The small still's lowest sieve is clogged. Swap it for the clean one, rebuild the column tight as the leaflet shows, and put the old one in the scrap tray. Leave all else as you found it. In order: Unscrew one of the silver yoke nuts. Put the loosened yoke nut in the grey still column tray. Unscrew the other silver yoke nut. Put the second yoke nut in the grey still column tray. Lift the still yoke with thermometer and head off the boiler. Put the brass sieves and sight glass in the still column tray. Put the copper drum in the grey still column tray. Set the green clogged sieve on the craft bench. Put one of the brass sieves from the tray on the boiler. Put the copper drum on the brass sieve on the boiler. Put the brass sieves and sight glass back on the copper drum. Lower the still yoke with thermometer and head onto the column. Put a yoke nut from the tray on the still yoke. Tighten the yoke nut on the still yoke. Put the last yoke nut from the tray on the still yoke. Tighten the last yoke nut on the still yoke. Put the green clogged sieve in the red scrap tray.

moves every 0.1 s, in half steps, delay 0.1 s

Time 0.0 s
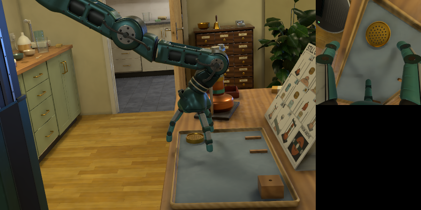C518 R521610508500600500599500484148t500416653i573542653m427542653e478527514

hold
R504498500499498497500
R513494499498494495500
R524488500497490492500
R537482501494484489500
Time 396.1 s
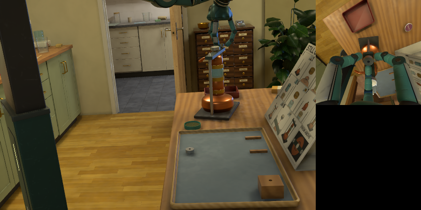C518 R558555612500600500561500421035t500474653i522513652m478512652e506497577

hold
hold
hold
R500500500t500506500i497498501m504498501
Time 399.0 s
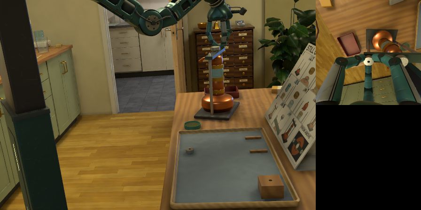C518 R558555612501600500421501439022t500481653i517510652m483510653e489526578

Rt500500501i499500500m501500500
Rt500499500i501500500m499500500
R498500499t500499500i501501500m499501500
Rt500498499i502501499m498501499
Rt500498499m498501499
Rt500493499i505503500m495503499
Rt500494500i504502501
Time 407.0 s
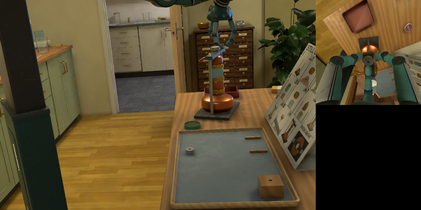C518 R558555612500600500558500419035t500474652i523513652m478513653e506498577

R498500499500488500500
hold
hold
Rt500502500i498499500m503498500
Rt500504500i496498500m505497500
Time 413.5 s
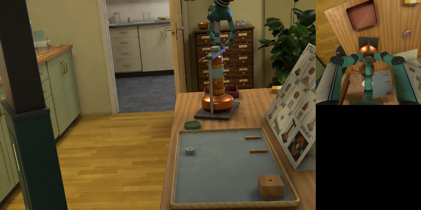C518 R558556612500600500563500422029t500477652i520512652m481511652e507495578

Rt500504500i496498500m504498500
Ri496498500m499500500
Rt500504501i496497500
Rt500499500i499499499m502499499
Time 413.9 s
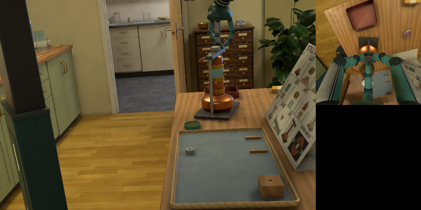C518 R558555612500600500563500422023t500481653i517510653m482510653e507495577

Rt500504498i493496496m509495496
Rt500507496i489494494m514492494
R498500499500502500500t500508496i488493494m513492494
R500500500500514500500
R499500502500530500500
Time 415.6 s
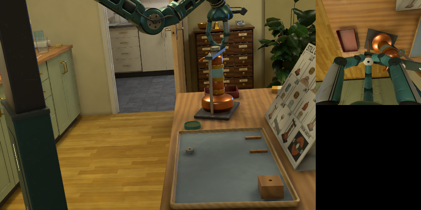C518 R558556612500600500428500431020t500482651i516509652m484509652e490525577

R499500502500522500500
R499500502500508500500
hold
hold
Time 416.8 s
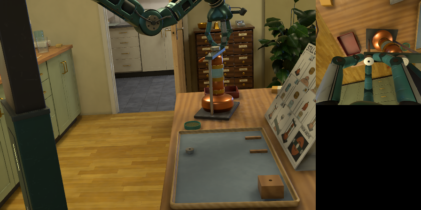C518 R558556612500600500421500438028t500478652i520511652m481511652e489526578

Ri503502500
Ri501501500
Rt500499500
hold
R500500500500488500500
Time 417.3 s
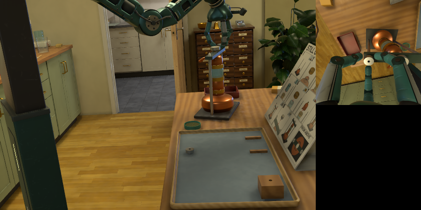C518 R558556612500600500421500438035t500475652i523513652m478513652e489526578

R500498500500468500500
R501498498500440500500
R501500498500412500500
R501500498500396500500
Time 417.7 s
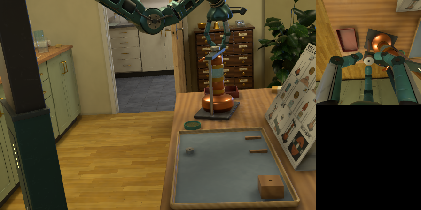C518 R558556612500600500451500413035t500475652i523513652m478513652e492523575

R500498500500390500500
R502500501502390501500
R502500501502390501500
R502498501502402501500
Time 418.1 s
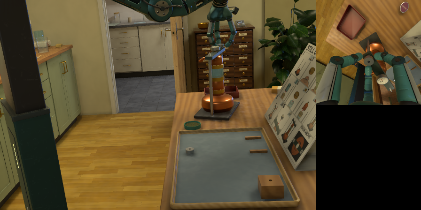C518 R558556612500600500537500407035t500475652i523513652m478513652e501510575

R500498500500422500500
R498498499500450500500
R498500499500478500500
hold
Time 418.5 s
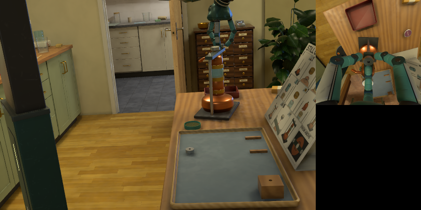C518 R558556612500600500563500422035t500475652i523513652m478513652e507496577

hold
hold
Rt500504500i496498500m504498500
hold
Rt500504500i496498500m504497500
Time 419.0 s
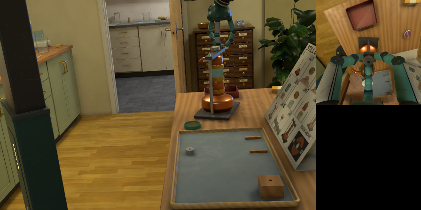C518 R558556612500600500563500422030t500477652i520512652m480512653e507496577

Rt500504500i496497500m504497500
Rt500504500i496498500m504497500
Rt500504500i496497500m505497500
Rt500501500i499499499m502499499
Rt500505498i493496496m507496496
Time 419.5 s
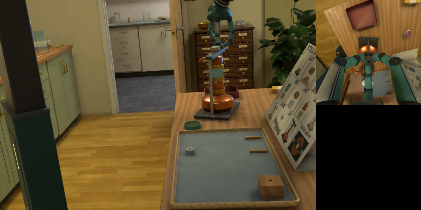C518 R558555612500600500563500422023t500481653i517510653m483510653e507496577

Rt500509495i487492492m513492492
Rt500513493i483490490m517490490
R500500500500508500500t500512494i484491491
R500498500500522500500m516491491
R500498500500540500500t500511495
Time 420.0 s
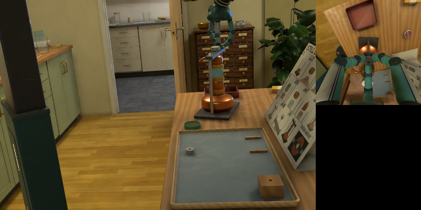C518 R558556612500600500559500420020t500482651i516509652m484509652e506499577

R500498500500558500500
R500498500500570500500
R500500500501574498500
R499500502501574498500
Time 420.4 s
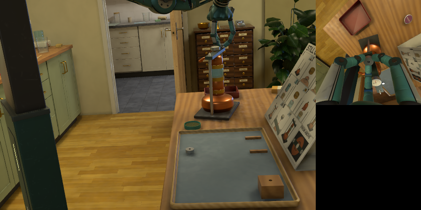C518 R558556612500600500521500402020t500482652i516509652m484509652e500513575

R499500502500572500500
R500500500500572500500
R500498500500574500500
R500498500500574500500
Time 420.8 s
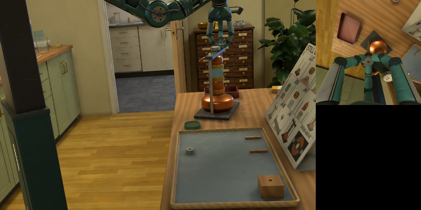C518 R558556612500600500469500405020t500482652i516509652m484509652e494522575

R500500500500574500500
R500500500500564500500
R499500502498550499500
R499500502498532499500
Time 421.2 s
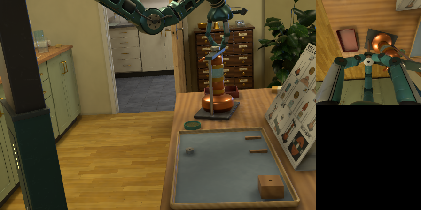C518 R558556612500600500425500433020t500482652i516509652m484509652e490525577

R500500500500516500500
hold
hold
Rt500509496i488493494m512493494
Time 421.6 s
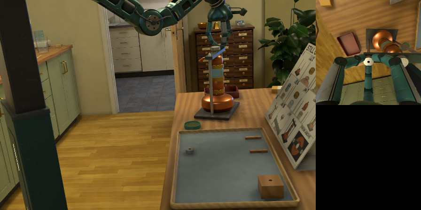C518 R558556612500600500421500439023t500481652i517510652m483510652e489526577

Rt500503499i496498498m504498498
Rt500499500i501500500m499500500
Rt500499500m499501500
Rt500498500i501501500m499501500
Rt500498500i502501500m498501500
Rt500496500i504502500m497502500
hold
Rt500497500m497502500
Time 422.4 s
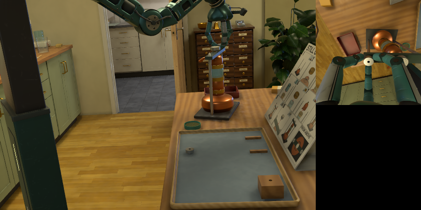C518 R558556612500600500421500439030t500477652i520512652m480512652e489526578

Rt500498500
Rt500498500
hold
R500498500500496500500i501500500
R499498502500478500500
R500500500500454500500
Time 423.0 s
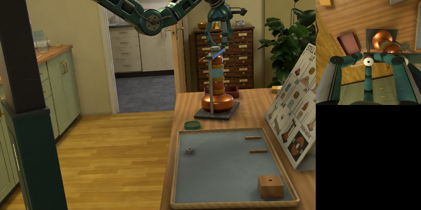C518 R558556612500600500423500437034t500475652i522513652m478513652e490525577

R498500499500424500500
R499500497500404500500
R503498499500394500500
R503500499500390500500
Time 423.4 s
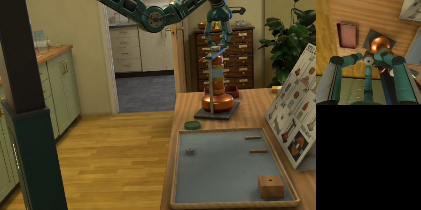C518 R558556612500600499478499402034t500475652i522513652m478513652e495520575

R502500501502388501500
R502500501502392501500
R500498500502412501500
R497498501502436501500
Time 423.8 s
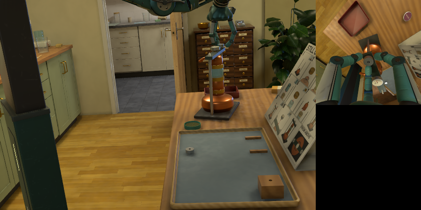C518 R558556612500600500544500410034t500475652i522513652m478513652e505503576

R497500501500466500500
hold
R498500499500498500500
hold
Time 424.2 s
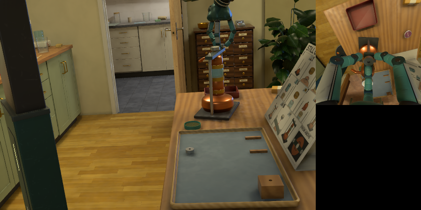C518 R558556612500600500563500422034t500475652i522513652m478513652e506496577

hold
Rt500502500i498499500m502499500
Rt500504500i496498500m504498500
hold
Rt500504500i496498500m504498500
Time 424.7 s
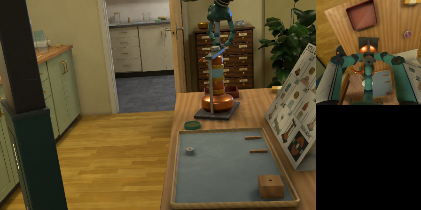C518 R558556612500600501563500422029t500477652i520512652m480512652e506496577

Rt500504500i496498500m504498500
Rt500504500i496498500m504498500
Rt500504501i501500500m501500500
Rt500501500i497498499m503498499
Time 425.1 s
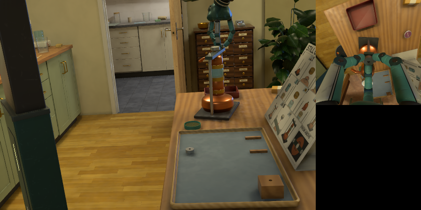C518 R558555612500600501563500422023t500482653i518510653m483510653e506496577

R500502500t500506497i491495495m510494495
Rt500510495i484491492m515491492
R502500501500502500500t500510495
R502500501500514500500i486492493
R500500500500530500500
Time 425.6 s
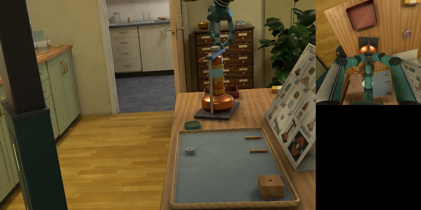C518 R558556612500600500560500420020t500482652i516509652m484509652e506498577

R500500500500550500500t500510495i486492493m515492492
R500500500500566500500i485492492m516491491
R500500500500572500500t500511495
R500500500500574500500
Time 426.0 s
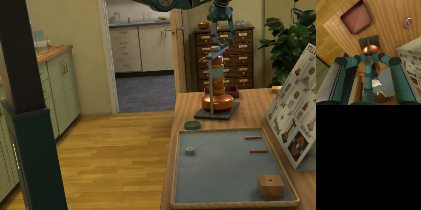C518 R558556612500600500521500402020t500483652i516509652m484509652e501512575

R500500500500574500500
R500500500500574500500
R498500499500574500500
R498500499500572500500
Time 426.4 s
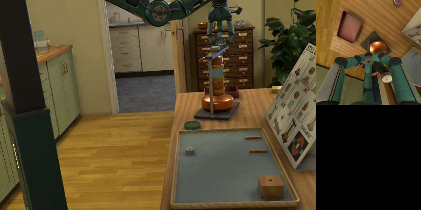C518 R558556612500600500475500403020t500483652i516509652m484509652e494521575

R498500499500572500500
R498500499500570500500
R498500499500560500500
R498500499498544499500
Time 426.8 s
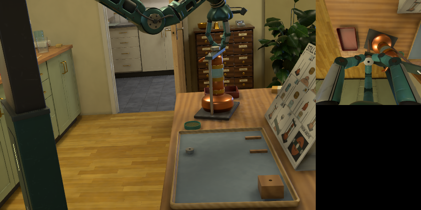C518 R558556612500600501428501431020t500483652i516509652m484509652e490525577

R498500499498524499500
hold
hold
Rt500509496i488493494m512493494
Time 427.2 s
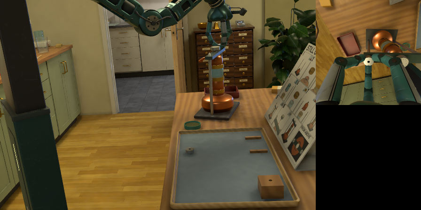C518 R558556612501600500421500439020t500482652i516509652m484509652e489526578

Rt500503498i496498498m504498498
Rt500499500i501500500m499500500
Rt500499500i501501500m499501500
Rt500498500i501501500m499501500
Rt500498500i502501500m498501500
Rt500495500i504502500m496502500
Rt500495500m496502500
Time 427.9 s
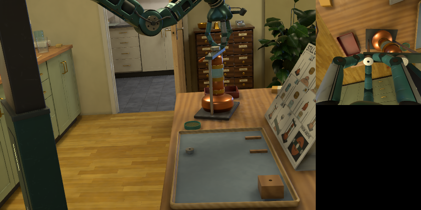C518 R558556612500600500421500439027t500478652i519511652m481511652e489526578

hold
Rm498501500
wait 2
R500500500500496500500
R500500500500478500500
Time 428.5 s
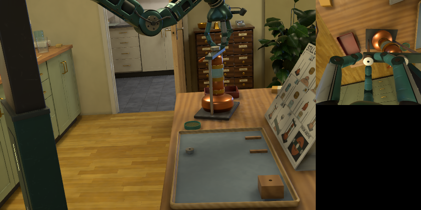C518 R558556612500600500421500439034t500474652i522513652m478513652e489526577

R500500500500454500500
R500500500500426500500
R501500498500402500500
R503498499502392501500
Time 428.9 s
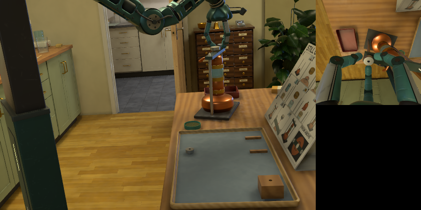C518 R558556612501600499451500413034t500474652i522513652m478513652e493523575

R503498499502390501500
R502498501500390500500
R502498501500392500500
R501498503502412501500
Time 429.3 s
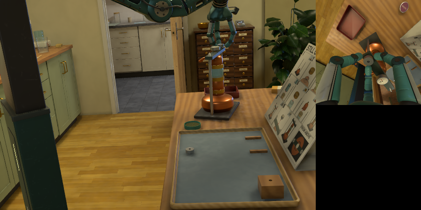C518 R558556612501600500528500404034t500474652i522513652m478513652e502508576

R499498502502436501500
R498500499500466500500
R498500499500486500500
hold
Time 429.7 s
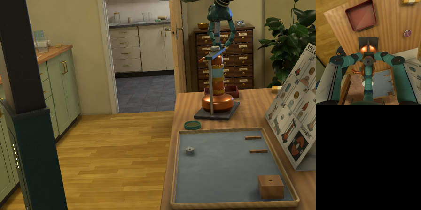C518 R558556612500600501563500422034t500474652i522513652m478513652e507496577

hold
Rt500502500i498499500m502499500
Rt500504500i496498500m504498500
hold
